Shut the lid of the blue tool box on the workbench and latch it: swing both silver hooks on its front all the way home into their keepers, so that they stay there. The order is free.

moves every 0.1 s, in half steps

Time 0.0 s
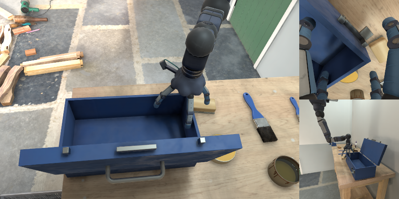C553 R537651359500600500599500511150t500414647i586500647m500586647r414500647e562602420

hold
R497486500496500501500t500504500i496500500m500496500r504500500
R496466498488502505500t500507500i493500500m500493500r507500500
R483442491480512510500t500510500i491500500m500491500r509500500
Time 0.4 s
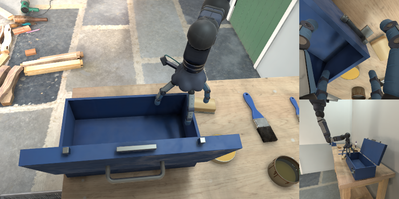C553 R536646359497600494599504509144t500420647i580500647m500580647r420500647e562602422

R468420480470526511500t500510500i490500500m500490500r510500500
R453410469466538510500t500508500i490500500m500490500r510500500
R444410465469548507500t500506500i490500500m500490500r510500500
R437414455470552503500t500505500i489500500m500489500r511500500
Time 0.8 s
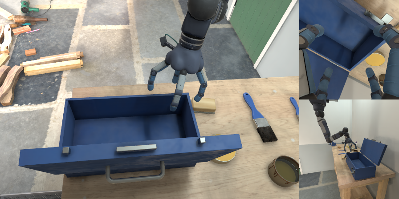C553 R525626351485595473597509477121t500431647i567500647m500567647r433500647e560602421

R434422449470554497500t500506500i496500500m500496500r504500500
R435426446465556494500t500507500i496500500m500496500r504500500
R433430444455556495500t500498500i496500500m500496500r504500500
R440436446445558493500t500507500i482500499m500482499r518500499
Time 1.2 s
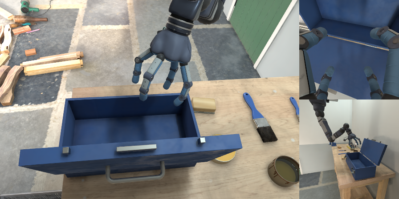C553 R512612340475587457581495442110t500436647i562500647m500562647r438500647e554598414

R447440448434560490500t500499500i499500500m500499500r501500500
R462454459435550488500t500503500
R479472473445536487500t500501500i507500500m500507500r493500500
R488484484458528490500t500502499e517516533
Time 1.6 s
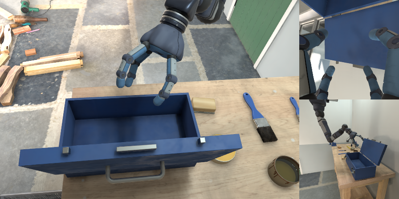C553 R502601330460563433551455427105t500439647i560500647m500560647r440500647e556600417

R493494493469518493500e508512533
R497500497479510495500e504510526
hold
hold
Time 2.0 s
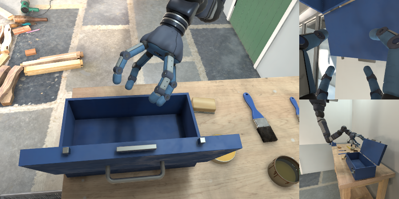C553 R501600329457556429544444430105t500439646i560500647m500560647r440500647e557602422

hold
hold
B499499502
B495493508
B489484518
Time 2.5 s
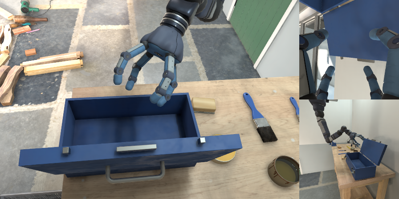C553 R502600329459556428546444431105t500439646i560500647m500560647r440500647e556602422

B482475529
B477466538
B472459546
B469453553
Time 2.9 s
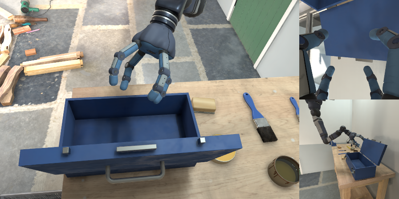C553 R499600330468556424554445437105t500439646i560500647m500560647r440500647e543602428

B467449558
B465446561
B465445562
B465446560
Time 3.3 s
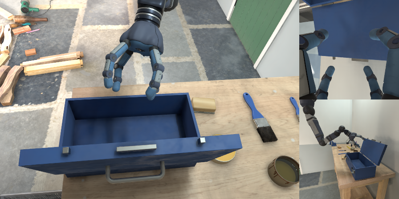C553 R497600330481556419564445446105t500439646i560500647m500560647r440500647e522602435

B467449557
B470454553
B474460546
B478467538
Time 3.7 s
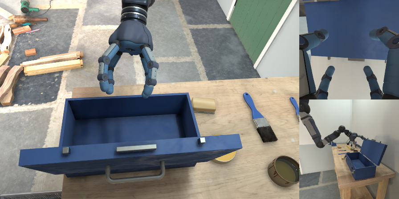C553 R494600330495556417572445459105t500439646i560500647m500560647r440500647e502602437

B483475528
B489484518
B495493508
hold
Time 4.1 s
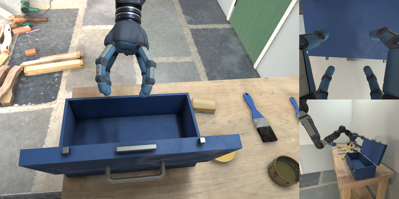C553 R493600329499556417574445462105t500439646i560500647m500560647r440500647e494602437

hold
hold
hold
hold
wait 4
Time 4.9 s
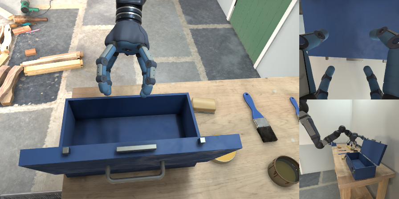C553 R493600329499556417574445462105t500439646i560500647m500560647r440500647e494602437

R504492478506500500500
R509484451511498501500
R515474424514498501500
R518472413518498499500e515438392
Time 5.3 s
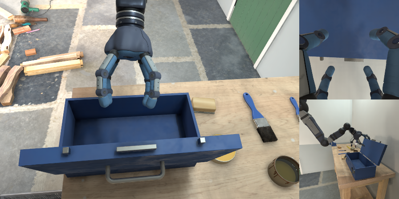C553 R495596317500563422574448458105t500439646i560500647m500560647r440500647e494596425

R520466406520496501500e517422388
R517470409521496502500e514412393
R513486416523498501500
R510508428525498501500
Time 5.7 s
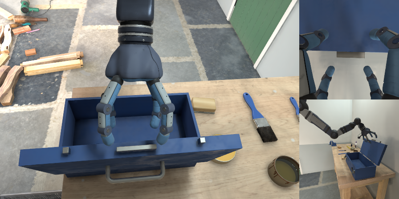C553 R499593298501575434576456452105t500439646i560500647m500560647r440500647e497578402

R508534458525498501500
R501550486523500501500
R498554510517500501500
R499540523508500500500t500503501i499500500m500499500r501500500
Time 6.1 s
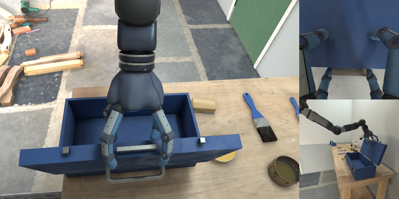C553 R500603296501584446576465446105t500439646i560500647m500560647r440500647e497568394

R495514545494500500500i498500500m500498500r502500500
R491492568480500499500t500507500i490500500m500490500r511499500
R489488586472502499500t500515498i478500498m501478498r523499498
R489490591469502499500t500516498i477500497m501476497r525499497
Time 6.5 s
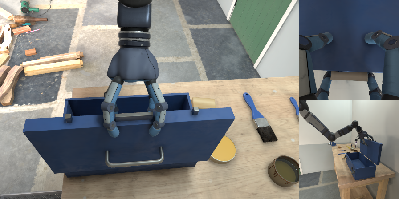C553 R498601308501577436576458451087t500448646i550500647m500551647r448501647e496584408

R487498598472502499500t500517497i475500494m500474494r527499494
R487508601475502499500t500498501i504500501m500503501r498499501
R487520598477502499500t500497501i503501502m500504502r496499502
R487532593479502500500t500497502i508502503m500509503r491500503
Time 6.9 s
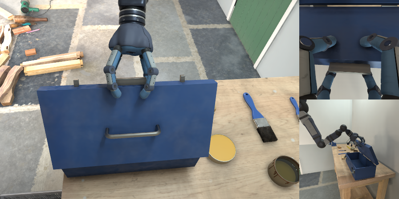C553 R495603332500562421575448459067t500456646i541499646m500540646r460500646e495600433

R490546587480502499500i505502502r497500501
R492556580482502498500t500500501i501502501m500500501r501500501
R494564570483502499500t500501500i498501499m500499500r501500500
R496572561482500498500t500508498i487500497m500489498r511500498
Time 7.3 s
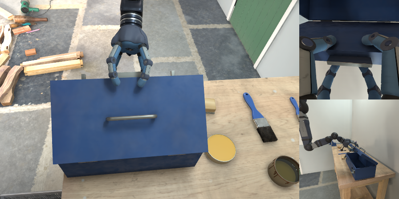C553 R494616348499551414574443466069t500456647i543499647m500541647r459500647e495606463

R496574549482500498500t500515496i477500493m500480494r520500494
R497572541482500498500t500518495i475501492m500478492r522500492
R497560532483498499500t500508498i488501497m500490497r510500497
R496548531487498498500t500505500i492502499m501496501r503500501
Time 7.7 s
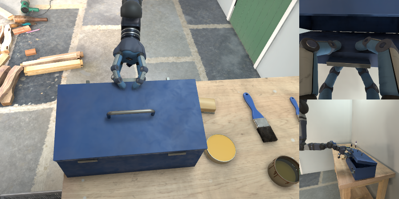C553 R493630356501540409574438473041t500468644i529498644m499525642r475501642e496605480

R497536530493500498500t500502500i496502500m502500502r499499502
R499526528t500500501i499502500m503502501r497498501
R497518524t500499500i501503500m503503500r496497501
R498514521t500498500i502503500m502503500r496498501
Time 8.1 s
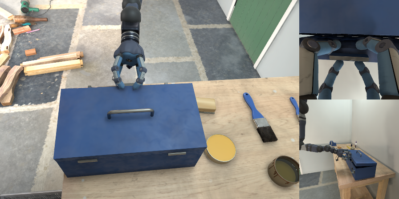C553 R493636362501538407573437475045t500467646i531498645m500528645r472500644e497604486

R498514515t500498500i502502500m500503501r496500501
R499516511t500497501i504502501m499507502r493501502
R499520517500502500500t500494501i507502501m499510502r491501502
R501526528500500500500t500495501m500508501
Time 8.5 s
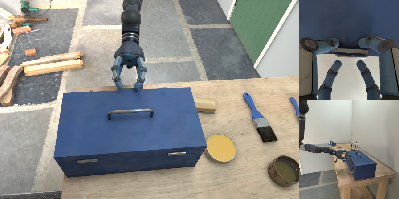C553 R493641366500537407573437475059t500462646i538500647m500536646r463500647e498603489

R519528539500496497500i504500500
R543526545502492496500i501500500r498500500
R560522545502486496500
R565516541500486494500
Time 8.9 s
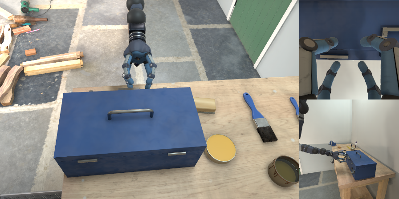C553 R503646375508538408573435480063t500460647i540500647m500539647r461500647e495601496

R551510529499488496500
R532508517500492497500
R518504505
R506502503
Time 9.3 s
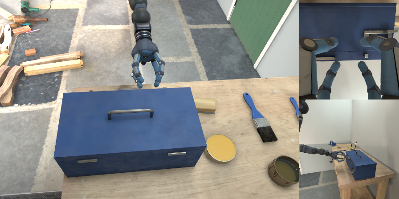C553 R509647379514538408573433483063t500460647i540500647m500539647r461500647e487600497

hold
hold
Rt500501500i499500500
Rt500510502i497501502m500497502r503500502
Rt500531501i494502506m500493506r505501506
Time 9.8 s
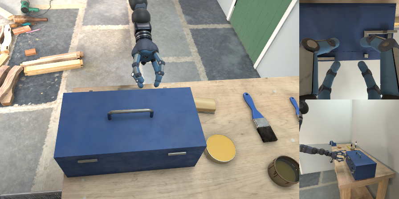C553 R509647379514538408573433483056t500467648i539500648m500539648r461500648e486600497

Rt500550494i491503508m499489508r509502508
Rt500555483i482503505m499486506r518503505
Rt500537483i487502502m499486503r513502502
Rt500517489m500490500r508501500
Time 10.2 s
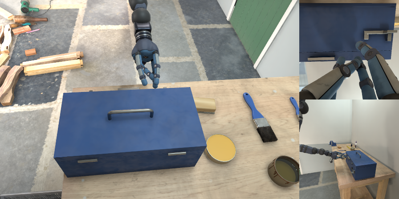C553 R509647379514538408573433483000t500522637i525504655m499529657r475503655e486600497

Rt500504497i495501500m500497500r505500500
Rt500502499i495500497m500487494r505500497
Rt500493504i492498486m500485484r509499486
Rt500485508i495497468m501489466r505498468
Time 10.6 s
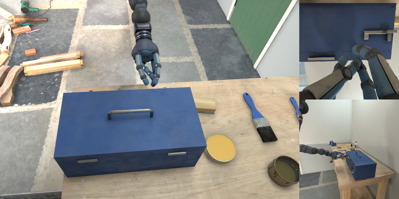C553 R509647379514538408573433483000t500522636i514503646m499524650r486502646e486600497

Rt500480510i506497460m501497457r494498460
Rt500477511i510498470m501493463r489498470
Rt500479512m501490470
Rt500493503i504499495m500501491
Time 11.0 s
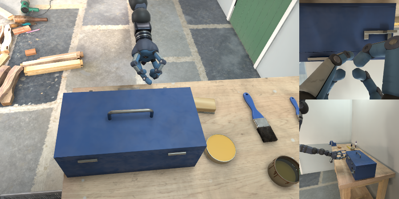C553 R509647379514538408573433483002t500502646i522500610m500520610r478500610e486600497

Ri502500498m500503497r498500498
R503500500500500497500t500498501
R513508502503502489500
R525520504505504479500
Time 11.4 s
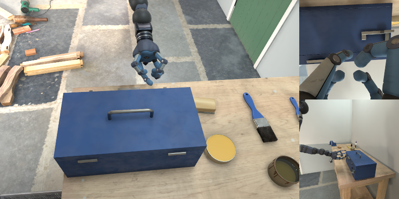C553 R511648379515538409570431482007t500500647i523500608m500523608r477500608e485600497

R535526506507506472500
R542528508509508468500
R544530506509508465500
R544530506509508465500
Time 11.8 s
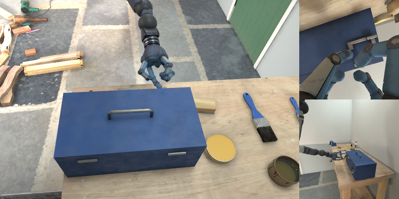C553 R520655381520539410547416474007t500500647i523500608m500523608r477500608e477601488

R545530508509508465500
R545528508510508467500
R545528505512508465500
R543530499510508467500
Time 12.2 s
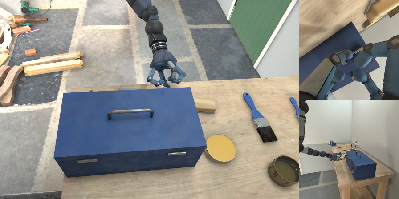C553 R531662382525540412522409465007t500500647i523500608m500523608r477500608e477603479

R534524480507506475500
R526512460504502483500
R517492460
R508470471501500499500
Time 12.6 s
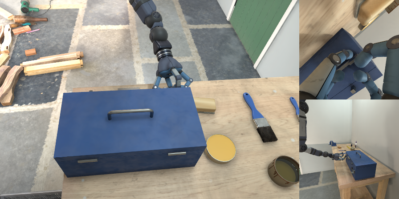C553 R536662375527539412512408463007t500500647i523500608m500523608r477500608e484605476

R503456489
R500448497
R493448501t500502499
R485450498
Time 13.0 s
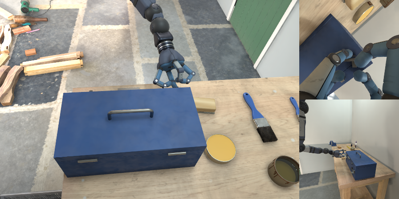C553 R535651374527540412512408462008t500499647i523500608m500523608r477500608e482604479

R476456497
R469462496t500502499
R468472497t500502499
R473480497t500502499
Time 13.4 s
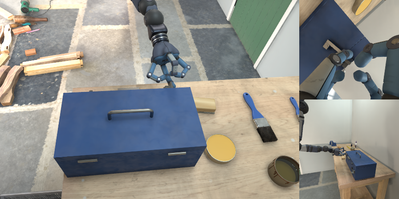C553 R529644373527539412512408462007t500500647i523500608m500523608r477500608e483603486

R479490498t500502499
R483496496
R489500497
R493500501
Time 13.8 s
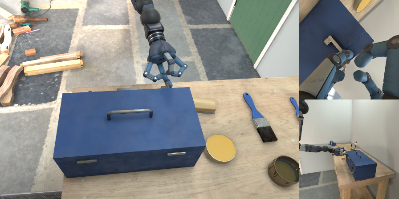C553 R526643373527539412512408462007t500500647i523500608m500523608r477500608e485603489

R502500517
R501504534500502500500t500501499
R473514541500508500500
R440520533500516500500t500499501
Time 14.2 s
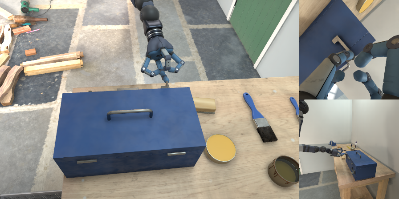C553 R522645380523539411510408462006t500501646i523500608m500523608r477500608e479601491

R416526517500524500500
R405528500500528500500
R401530492500528500500
R403532491500526500500
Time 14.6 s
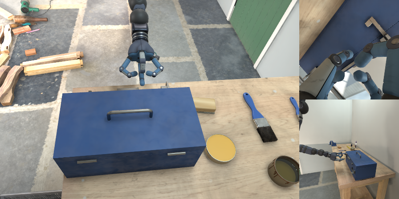C553 R504650380507539408503408461007t500500647i523500608m500523608r477500608e486599498

R410526490500522500500
R418520490500518500500
R418520490500516500500
R410524490500516500500
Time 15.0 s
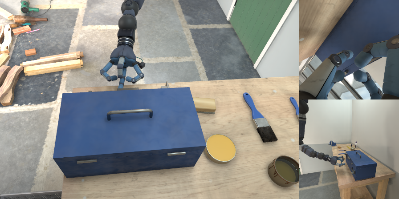C553 R485656378494539408497408461007t500500647i523500608m500523608r477500608e507601492

R403524488500516500500
R399524487500516500500
R395526485500514500500
R396524484501514501500
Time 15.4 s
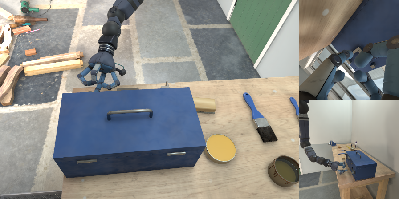C553 R459662375482539409492408462007t500500647i523500608m500523608r477500608e508605476

R409518480503514500500
R442512466501510499500
R471504453500506500500
R491488457
